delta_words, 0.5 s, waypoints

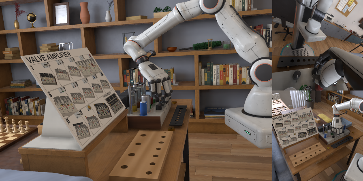R 101 309 1274, 5 99 10, 64 5 -77, 27, tips 21 42 176, 34 91 178, 8 91 177, -14 58 92, -30 56 85. Base. Camera 1178, -1 20 98, 100 6 0

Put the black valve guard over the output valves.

R right 32 up 31 near 8 tipnear 2 ccw 12 tipleft 1 open 19t500489501i500511500m501512501r500499502l501500500 B500500500
